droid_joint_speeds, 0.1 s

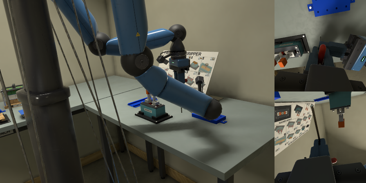R joints 29 -5 62 89 -88 57, 410 -146 931, 50 86 -3, -86 51 0, 3. L joints -47 21 77 0 -98 16, 413 -139 968, 0 -1 -100, -51 -86 1, 16. Torso joints 843. Base. Camera -410 -699 1238, 68 68 -27, 68 -72 -10

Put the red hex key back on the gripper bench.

[0.00, 0.00, 0.00, 0.00, 0.00, 0.00, 1.00, 0.00, 0.00, 0.00, 0.00, 0.00, 0.00, 0.62, 0.000, 0.000, 0.000, 0.00]
